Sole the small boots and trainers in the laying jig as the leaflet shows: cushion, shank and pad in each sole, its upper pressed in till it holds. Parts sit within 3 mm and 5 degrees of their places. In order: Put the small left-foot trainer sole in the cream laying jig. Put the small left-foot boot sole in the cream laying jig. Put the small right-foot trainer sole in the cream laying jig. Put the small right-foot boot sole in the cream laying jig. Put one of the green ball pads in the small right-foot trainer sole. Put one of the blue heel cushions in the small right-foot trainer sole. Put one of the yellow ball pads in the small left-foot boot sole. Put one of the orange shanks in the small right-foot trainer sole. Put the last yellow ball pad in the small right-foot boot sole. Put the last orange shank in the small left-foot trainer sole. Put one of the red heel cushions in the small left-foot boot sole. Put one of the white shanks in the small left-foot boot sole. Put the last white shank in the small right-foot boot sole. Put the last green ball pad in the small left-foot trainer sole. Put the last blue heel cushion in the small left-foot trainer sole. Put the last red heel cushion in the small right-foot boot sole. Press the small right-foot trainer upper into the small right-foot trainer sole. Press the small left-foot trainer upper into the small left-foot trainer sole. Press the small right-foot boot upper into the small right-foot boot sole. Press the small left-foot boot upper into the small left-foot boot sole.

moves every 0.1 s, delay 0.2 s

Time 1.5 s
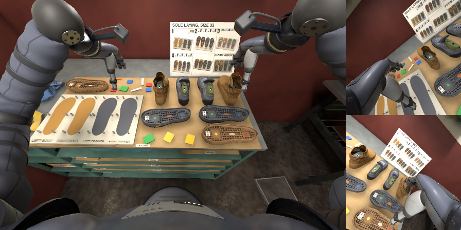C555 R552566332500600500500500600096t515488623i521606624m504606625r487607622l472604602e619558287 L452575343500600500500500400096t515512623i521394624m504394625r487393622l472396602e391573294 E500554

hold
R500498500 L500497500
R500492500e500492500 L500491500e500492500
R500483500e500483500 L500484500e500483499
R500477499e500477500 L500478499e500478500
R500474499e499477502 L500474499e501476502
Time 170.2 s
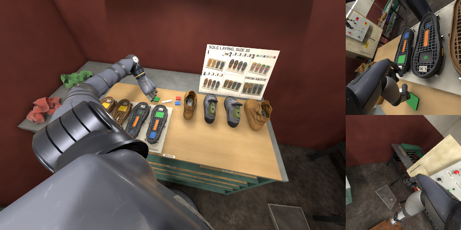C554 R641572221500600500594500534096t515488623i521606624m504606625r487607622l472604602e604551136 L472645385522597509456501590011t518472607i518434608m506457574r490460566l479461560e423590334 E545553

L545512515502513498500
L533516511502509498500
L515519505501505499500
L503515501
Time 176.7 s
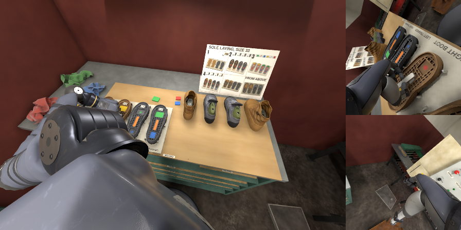C554 R641572220500600500594500534096t515488623i521606624m504606625r487607622l472604602e604551136 L423647354503594534403495524003t518467607i519443608m507455563r490457557l478458552e395599269 E545553

L500501501499499500500
L499501501498499500500
L499502500
hold
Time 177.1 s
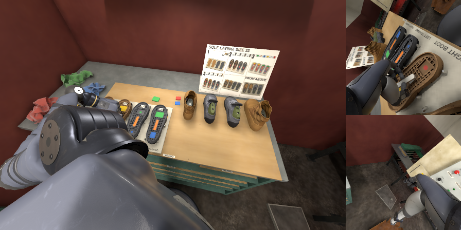C554 R641572220500600500594500534096t515488623i521606624m504606625r487607622l472604602e604551136 L422648354503594533403495523003t517467607i519443608m507455565r490457557l479459552e395599270 E545553

L500502500
L500501500
hold
hold
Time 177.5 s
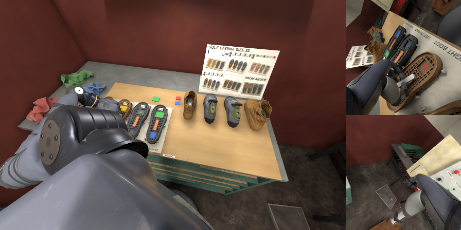C554 R641572220500600500594500534096t515488623i521606624m504606625r487607622l472604602e604551136 L422648354503595532403495523003t517467607i519443608m507455565r490457557l479459552e395599270 E545553

L500498500499494499500
L500497499498489497500
L500499499498492498500
L500502500
hold
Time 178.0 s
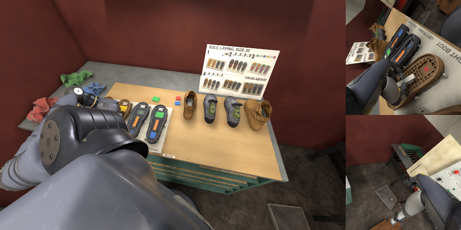C554 R641572220500600500594500534096t515488623i521606624m504606625r487607622l472604602e604551136 L422648354502595531401498515003t517467607i519443608m507455565r490457557l479459552e396600268 E545553

hold
hold
hold
L500501500501500499500
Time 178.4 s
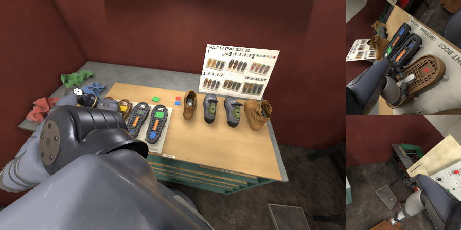C554 R641572220500600500594500534096t515488623i521606624m504606625r487607622l472604602e604551136 L422648354502595530401498513003t517467607i519443608m507455565r490457557l479459552e396600268 E545553

L500503500501501498500
hold
L501501500500500499500
L501501499
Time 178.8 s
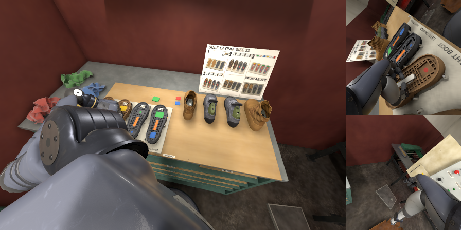C554 R641572220500600500594500534096t515488623i521606624m504606625r487607622l472604602e604551136 L422649354504595531401500514003t517467607i519443608m507455565r490457557l479459552e396601268 E545553

hold
L499501498
L499500498t501496497r500501501
hold
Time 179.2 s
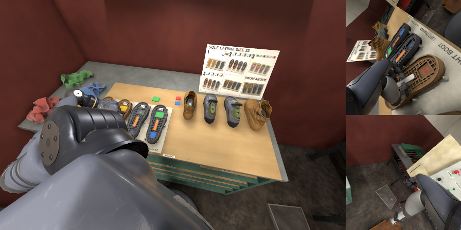C554 R641572220500600500594500534096t515488623i521606624m504606625r487607622l472604602e604551136 L423649354504595531401500513003t517467607i519443608m507455565r490457557l479459552e397601268 E545553

L500500499t501497499i500503499
Lt500499500i500501500r500499499
Lt500501500i500499500
Lt500503500i500498499
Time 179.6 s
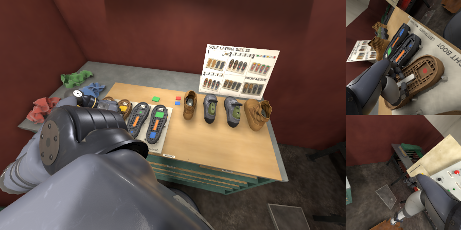C554 R641572220500600500594500534096t515488623i521606624m504606625r487607622l472604602e604551136 L422649353504595531401500513003t517467607i518442608m507455565r490458558l479459552e397601267 E545553

Lt500504500i500496499
Lt500501500i499496500m500501504r500502503l500501502
Lm500500506r500502504l501502503
L500497500m500501507r500500504l500501505
